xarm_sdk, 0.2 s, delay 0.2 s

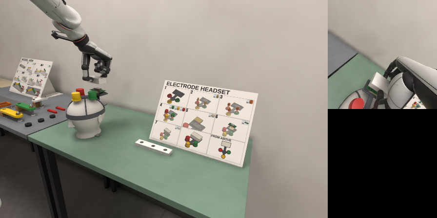R 715 161 1008, -2 -2 -100, 100 -3 -2, 24, tips 24 35 154, 24 96 156, 9 64 89, -15 60 79, -31 60 72. Base. Camera 81 -528 1210, 84 42 -36, 46 -89 4
arm.set_servo_cartesian([715.2, 161.2, 1008.1, -179.1, 1.1, 88.4])
arm.set_gripper_position(149)
arm.move_thumb(23.8, 34.9, 154.4)
arm.move_index(24.0, 96.2, 155.9)
arm.move_middle(9.5, 63.8, 89.2)
arm.move_ring(-14.5, 60.3, 79.4)
arm.move_little(-31.0, 59.8, 72.0)
base.move(0.0, 0.0, 0.0)

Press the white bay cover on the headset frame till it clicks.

arm.set_servo_cartesian([716.8, 161.7, 987.3, -179.5, 0.3, 89.6])
arm.set_gripper_position(53)
arm.move_thumb(24.9, 46.9, 150.4)
arm.move_index(25.9, 84.4, 152.0)
arm.move_middle(9.5, 63.9, 89.1)
arm.move_ring(-14.8, 60.7, 79.0)
arm.move_little(-30.4, 59.7, 72.0)
base.move(0.1, 0.2, 0.0)
